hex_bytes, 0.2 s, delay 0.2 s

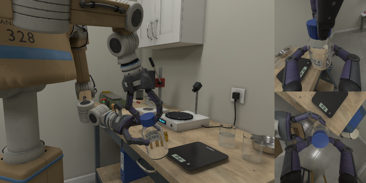R 34 165 558, 31 94 16, 87 -21 -46, 40, tips 0 -28 145, 0 28 146. L 50 225 572, 83 11 -55, -55 31 -77, 61, tips 0 40 145, 0 -37 147. Camera 380, 0 15 99, 100 -1 0

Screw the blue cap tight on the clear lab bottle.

7E885068673C8AD620A088007C280380083A8037F97D97FE8088037F2A3A800800800800800800
